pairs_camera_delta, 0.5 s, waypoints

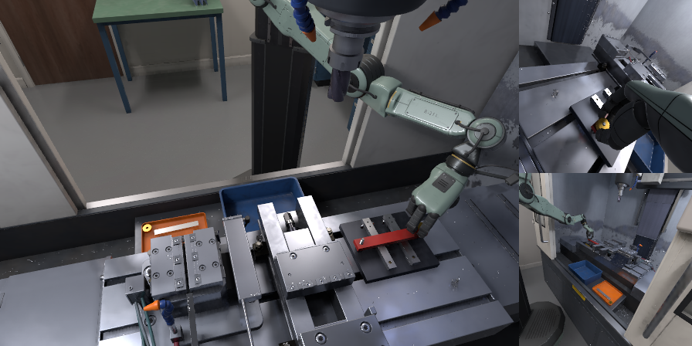R 420 135 860, -2 69 72, -81 42 -42, 21, tips 19 35 149, 31 75 150, 8 76 150, -13 52 68. Base. Camera 1730, 2 -69 -73

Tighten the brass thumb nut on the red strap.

position x=-1 y=+0 z=+0 rotation rx=+0.1 ry=-0.1 rz=-0.1 grip=+14 thumb thumb_x=+0 thumb_y=-8 thumb_z=+0 index index_x=-1 index_y=+9 index_z=+0 middle middle_x=+0 middle_y=+8 middle_z=+0 ring ring_x=+0 ring_y=-2 ring_z=+4 | base forward=+0 left=+0 turn_left=+0.0
